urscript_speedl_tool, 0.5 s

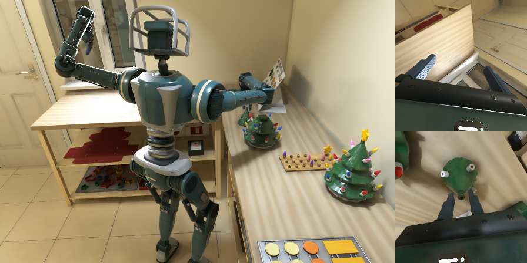R 279 725 1492, 11 98 14, -80 0 60, 32. L -663 297 1490, -51 77 39, -66 -64 40, 110. Base. Camera 835, -2 51 86, 100 5 0

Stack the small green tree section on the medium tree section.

speedl(in_tool([-0.001, 0.000, -0.008, 0.00, 0.00, 0.00]), a=5) # right
rq_move(254) # right
speedl(in_tool([0.000, 0.000, 0.000, 0.00, 0.00, 0.00]), a=5) # left
rq_move(0) # left
set_base([0.000, 0.000, 0.000])
